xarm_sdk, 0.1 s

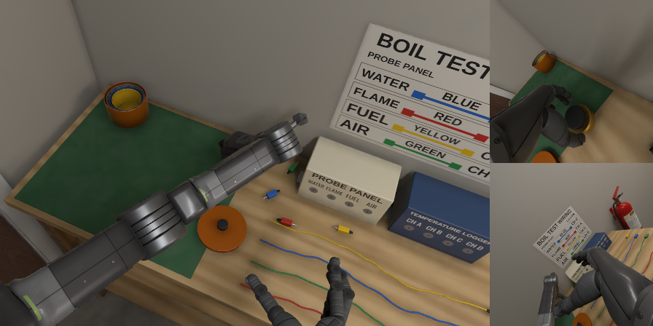R 414 59 358, 43 89 -18, 90 -44 -3, 96, tips 15 -12 123, 21 106 124, 4 106 125, -13 107 122, -28 104 102. L 616 402 51, 0 0 -100, 18 -98 0, 69, tips 15 -5 124, 24 -88 125, 6 -89 125, -10 -41 66, -21 -39 59. Base. Camera 218 -16 887, 40 40 -82, 78 -62 7
right.set_servo_cartesian([414.0, 59.2, 358.2, -171.2, -79.6, 55.3])
right.set_gripper_position(850)
right.move_thumb(14.9, -12.0, 123.1)
right.move_index(21.1, 105.7, 124.2)
right.move_middle(3.9, 106.2, 125.3)
right.move_ring(-12.6, 106.7, 121.6)
right.move_little(-28.2, 104.4, 102.2)
left.set_servo_cartesian([615.8, 402.3, 50.9, -180.0, -0.2, 10.2])
left.set_gripper_position(608)
left.move_thumb(15.1, -4.7, 124.3)
left.move_index(23.7, -88.2, 125.3)
left.move_middle(6.3, -88.6, 125.2)
left.move_ring(-10.2, -40.7, 65.9)
left.move_little(-21.4, -39.4, 59.5)
base.move(0.0, 0.0, 0.0)

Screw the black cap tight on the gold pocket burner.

right.set_servo_cartesian([414.5, 58.8, 358.0, -171.4, -79.6, 55.5])
right.move_index(21.1, 105.6, 124.3)
left.set_servo_cartesian([615.1, 402.1, 51.2, -180.0, -0.2, 10.1])
left.set_gripper_position(607)
left.move_thumb(15.4, -4.6, 124.3)
left.move_index(23.7, -88.4, 125.3)
left.move_middle(6.1, -88.2, 125.2)
left.move_ring(-10.2, -40.7, 65.3)
left.move_little(-21.0, -39.5, 59.5)
base.move(-0.1, 0.1, 0.0)
